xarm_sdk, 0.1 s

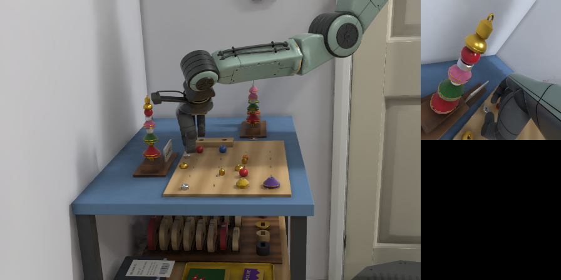R 653 239 793, 3 -7 -100, 42 -90 7, 12, tips 22 34 129, 23 78 131, 8 52 90, -13 48 80. Base. Camera 276 1308 1155, 27 -92 -29, -96 -27 -4
arm.set_servo_cartesian([653.3, 238.6, 792.7, 175.8, -0.2, 24.9])
arm.set_gripper_position(89)
arm.move_thumb(21.9, 34.1, 128.7)
arm.move_index(23.5, 78.3, 130.8)
arm.move_middle(7.7, 52.2, 89.7)
arm.move_ring(-13.3, 48.2, 80.1)
base.move(0.0, 0.0, 0.0)

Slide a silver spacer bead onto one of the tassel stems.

arm.set_servo_cartesian([654.2, 237.3, 791.2, 175.8, -0.2, 25.0])
arm.move_thumb(21.9, 34.0, 128.7)
arm.move_index(23.2, 77.7, 130.2)
arm.move_middle(7.4, 52.3, 89.2)
arm.move_ring(-13.3, 48.8, 79.7)
base.move(0.1, 0.0, 0.0)
